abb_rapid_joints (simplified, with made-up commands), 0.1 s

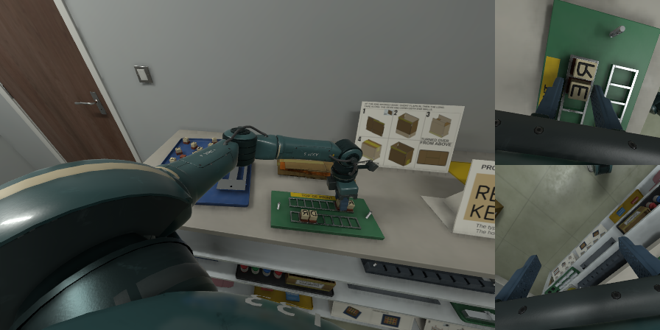R joints -4 110 27 126 -61 96 -137, 306 -329 1148, 0 0 -100, 0 100 0, 110. L joints 78 22 -87 67 -97 70 -9, 594 89 910, 15 -20 -97, -80 -60 0, 40. Torso joints 430. Base. Head 44 38. Camera 92 60 1370, 57 55 -61, 70 -72 0
T_ROB_R: MoveAbsJ [-4.1,109.6,27.3,125.8,-60.7,95.9,-137.2], v10, fine, tool0;
T_ROB_R: g_MoveTo 110.0;
T_ROB_L: MoveAbsJ [78.0,22.3,-87.0,67.1,-97.2,69.8,-8.6], v10, fine, tool0;
T_ROB_L: g_MoveTo 39.7;
Set_torso [429.6];
Set_base [0.0,0.0,0.0];
Set_head [44.0,37.9];

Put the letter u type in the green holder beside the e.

T_ROB_L: MoveAbsJ [78.1,22.3,-87.1,67.2,-97.3,69.8,-8.5], v10, fine, tool0;
Set_base [0.0,-0.1,0.0];
Set_head [43.9,37.9];
